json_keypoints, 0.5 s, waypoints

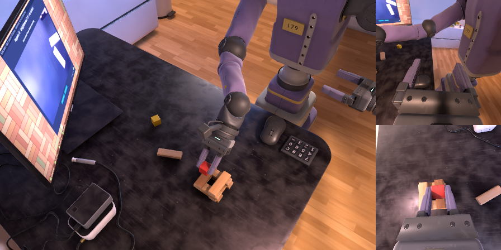R 569 -1 833, 75 1 -66, 2 -100 1, 24. L 241 160 967, -12 -99 -7, -99 12 -1, 68. Camera 861 208 1459, -46 -42 -78, -62 78 -5
{"right": {"points": [479.6, -2.6, 912.7, 568.9, 20.8, 832.9, 569.9, -23.3, 833.3]}, "left": {"points": [255.8, 278.4, 975.4, 197.7, 164.9, 967.1, 285.1, 154.2, 967.5]}}

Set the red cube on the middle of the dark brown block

{"right": {"points": [480.2, -2.3, 892.9, 569.8, 9.0, 813.2, 570.2, -11.0, 813.4]}, "left": {"points": [255.8, 278.4, 975.5, 197.7, 164.9, 967.0, 285.1, 154.2, 967.5]}}
